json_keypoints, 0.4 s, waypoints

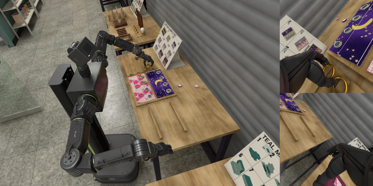R 470 -420 198, 0 0 -100, 82 57 0, 81, tips 13 -10 103, 18 89 104, 3 89 105, -11 90 102, -24 88 86. L 393 540 33, 2 0 -100, -100 1 -2, 42, tips 12 -9 105, 20 -63 106, 5 -64 106, -8 -34 54, -18 -33 49. Base. Camera 499 -860 1065, -12 71 -70, 99 4 -13
{"right": {"points": [469.7, -420.3, 317.9, 428.2, -448.6, 197.9, 511.1, -391.8, 197.9], "thumb": [12.6, -10.3, 103.3], "index": [17.7, 89.0, 104.3], "middle": [3.3, 89.5, 105.3], "ring": [-10.5, 89.9, 102.2], "little": [-23.7, 87.8, 85.8]}, "left": {"points": [390.9, 539.8, 153.4, 362.4, 540.5, 32.9, 424.2, 540.1, 34.1], "thumb": [12.3, -9.4, 104.8], "index": [20.3, -63.4, 105.5], "middle": [5.2, -64.2, 105.6], "ring": [-8.3, -33.8, 53.8], "little": [-17.8, -32.9, 48.9]}, "base": [0.0, 0.0, 0.000]}

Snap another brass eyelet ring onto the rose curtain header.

{"right": {"points": [469.7, -420.3, 317.8, 428.2, -448.6, 197.8, 511.1, -391.7, 197.8]}, "left": {"points": [384.7, 438.7, 153.5, 359.0, 441.1, 32.8, 416.7, 435.8, 34.3], "thumb": [12.0, -11.5, 104.8], "index": [20.1, -62.6, 105.4], "middle": [5.2, -62.8, 105.4], "ring": [-8.3, -33.8, 54.7], "little": [-17.6, -32.9, 49.3]}, "base": [0.1, 0.0, 0.000]}
